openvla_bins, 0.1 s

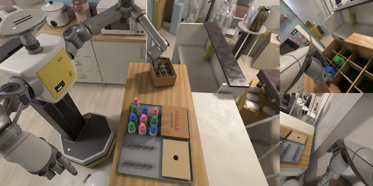R -237 202 440, 1 62 78, 88 38 -30, 71, tips 9 -10 133, 17 108 136, 6 47 81, -11 43 72. L 125 -209 1174, 1 62 78, -17 77 -61, 17, tips 15 -27 134, 16 -74 136, 7 -46 79, -11 -44 71. Base. Camera 900, 0 -62 -78

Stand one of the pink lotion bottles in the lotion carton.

128 128 128 128 128 128 177 128 128 128 128 128 128 128 128 128 128 128 128 127 124 121 128 128 128 42 128 128 128 128 127 128 128 128 128 128 128 128 128 128 128
